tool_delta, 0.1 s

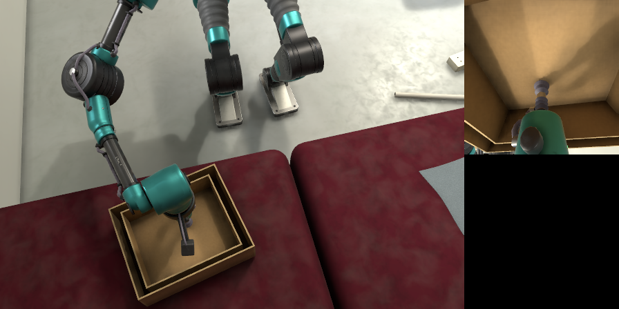R -156 876 315, 0 100 0, -88 0 -48, 40. Camera 888, -6 88 48, 100 7 0

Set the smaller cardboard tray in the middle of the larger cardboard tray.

R500500477499501500500
